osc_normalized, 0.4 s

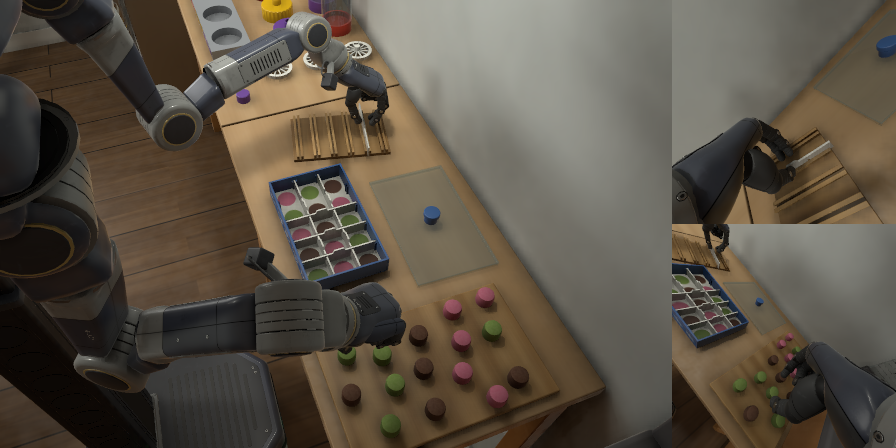R 378 -260 163, 0 0 -100, 92 39 0, 18, tips 15 24 124, 15 70 125, 6 43 74, -10 40 66, -21 39 60. L 569 275 49, 0 0 -100, -98 18 0, 14, tips 15 -33 124, 24 -61 126, 7 -61 125, -10 -41 66, -21 -39 59. Base. Camera 249 -578 852, 18 59 -79, 96 -29 0

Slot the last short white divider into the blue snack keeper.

[0.000, 0.000, 0.000, 0.000, 0.000, 0.000, 0.63, 0.000, 0.000, 0.000, 0.000, 0.000, 0.000, 0.000, 0.000, 0.000, 0.000, 0.000, 0.000, 0.000, 0.000, 0.000, -0.004, 0.001, -0.104, 0.000, 0.000, 0.000, 0.71, 0.000, 0.000, 0.000, 0.000, 0.000, 0.000, 0.000, 0.000, 0.000, 0.000, 0.000, 0.000, 0.000, 0.000, 0.000, 0.000, 0.000, 0.000]
